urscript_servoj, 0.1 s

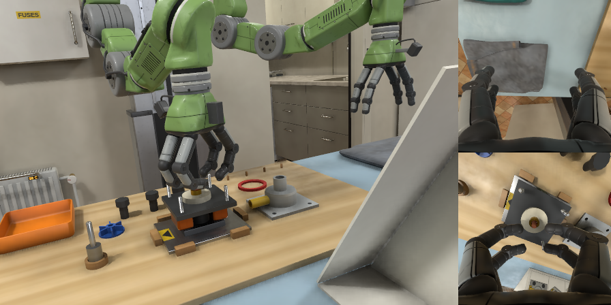R joints -8 29 6 74 125 141 16, 587 -129 95, 0 0 -100, -45 89 0, 30, tips 18 -23 130, 18 22 129, -18 22 129, -18 -22 129. L joints 25 -8 70 50 122 145 -173, 478 386 153, 0 0 -100, 0 -100 0, 126, tips 18 74 147, 18 -74 147, -18 -74 147, -18 74 147. Torso joints 807. Base. Camera 1091 -290 280, -89 38 -25, 41 91 -9
servoj([-0.1341, 0.5138, 0.1076, 1.2854, 2.1888, 2.4571, 0.2873]) # right
rq_move(195) # right
set_thumb([0.018, -0.023, 0.130]) # right
set_index([0.018, 0.022, 0.129]) # right
set_middle([-0.018, 0.022, 0.129]) # right
set_ring([-0.018, -0.022, 0.129]) # right
servoj([0.4440, -0.1466, 1.2210, 0.8685, 2.1355, 2.5282, -3.0210]) # left
rq_move(0) # left
set_thumb([0.018, 0.074, 0.147]) # left
set_index([0.018, -0.074, 0.147]) # left
set_middle([-0.018, -0.074, 0.147]) # left
set_ring([-0.018, 0.074, 0.147]) # left
set_torso([0.807])
set_base([0.000, 0.000, 0.0000])

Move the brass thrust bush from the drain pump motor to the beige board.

servoj([-0.1336, 0.5152, 0.0830, 1.2803, 2.2323, 2.3967, 0.3308]) # right
rq_move(231) # right
set_thumb([0.018, -0.019, 0.129]) # right
set_index([0.018, 0.014, 0.126]) # right
set_middle([-0.018, 0.014, 0.126]) # right
set_ring([-0.018, -0.014, 0.126]) # right
